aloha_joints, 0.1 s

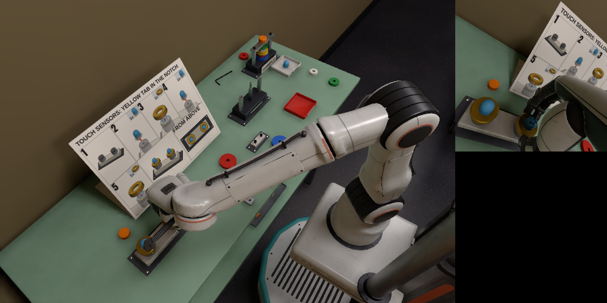R joints -50 7 108 -60 65 70, 496 344 916, 0 -1 -100, 96 -27 0, 40, tips 19 36 176, 35 98 178, 9 96 178, -14 61 79, -31 59 72. Torso joints 383. Camera 134 556 1749, 35 -47 -81, -82 -57 -2
[-0.874, 0.125, 1.893, -1.045, 1.141, 1.216, 0.29, 0.019, 0.036, 0.176, 0.035, 0.098, 0.178, 0.009, 0.096, 0.178, -0.014, 0.061, 0.079, -0.031, 0.059, 0.072, 0.383]

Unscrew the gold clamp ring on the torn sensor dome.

[-0.829, 0.063, 1.964, -0.955, 0.944, 1.064, 0.18, 0.022, 0.060, 0.170, 0.032, 0.086, 0.175, 0.009, 0.084, 0.174, -0.015, 0.061, 0.079, -0.031, 0.059, 0.072, 0.383]
